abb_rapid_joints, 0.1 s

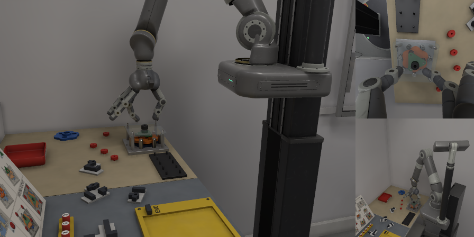R joints 27 29 4 132 -12 22 -30, 415 -147 123, 0 0 -100, 99 13 0, 48, tips 0 -42 176, 30 123 159, 0 30 178, -30 124 157. Torso joints 873. Base. Camera 500 1081 467, -16 -95 -28, -99 16 2
MoveAbsJ [26.7,28.7,4.5,132.5,-11.9,21.9,-29.6], vmax, fine, tool0;
g_MoveTo 48.1;
Set_thumb [0.0,-41.7,175.9];
Set_index [30.3,122.7,158.8];
Set_middle [0.0,29.7,178.1];
Set_ring [-30.3,124.3,156.7];
Set_torso [873.1];
Set_base [0.0,0.0,0.0];

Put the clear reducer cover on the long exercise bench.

g_MoveTo 37.5;
Set_thumb [0.0,-34.7,175.4];
Set_index [30.3,124.2,158.0];
Set_middle [0.0,26.6,177.6];
Set_ring [-30.3,124.3,156.6];
Set_base [0.2,-0.1,0.0];
